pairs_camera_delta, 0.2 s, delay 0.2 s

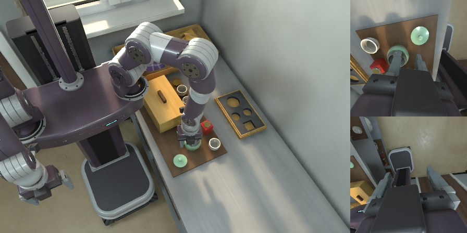R -369 228 784, -3 53 85, -88 38 -27, 94. L 53 114 1109, -3 53 85, -99 7 -8, 38. Base. Camera 1107, 3 -53 -85

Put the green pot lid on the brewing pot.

R: position x=+0 y=+1 z=+0 rotation rx=+0.1 ry=+0.1 rz=+0.0 | L: position x=-27 y=+59 z=+18 rotation rx=-0.2 ry=+0.4 rz=-0.2 | base forward=+0 left=+0 turn_left=+0.0
